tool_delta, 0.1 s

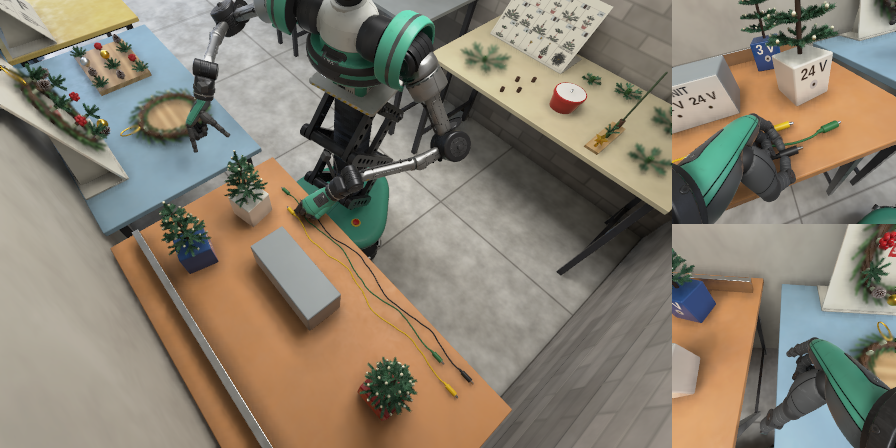R -398 885 855, 38 86 -34, -90 26 -35, 72, tips 15 -12 123, 16 105 124, 6 44 74, -10 40 66, -22 39 60. L -82 1001 677, -30 89 34, 77 1 64, 1, tips 19 -35 105, 19 -58 107, 6 -44 72, -10 -40 64, -21 -39 57. Base. Camera 1776, 2 85 52, 100 -2 0

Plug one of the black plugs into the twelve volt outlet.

R501500500500500500501t500500500i500500500m500500501r500500500l501500500 L501502498499500500499t501485492i503515492m500500497r500500497l501499498 B500500500
